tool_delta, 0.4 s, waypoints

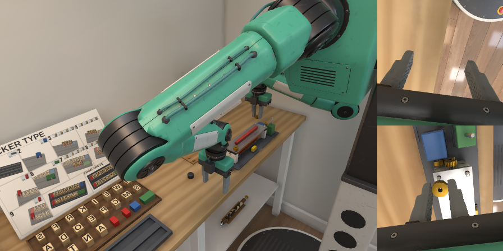R 304 569 1087, 5 100 6, 74 1 -68, 22. L 63 604 658, -1 100 0, 74 0 -67, 73. Base. Camera 694, -2 49 87, 100 5 0

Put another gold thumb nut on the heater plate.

R501499509500499499489 L500500500499501499500
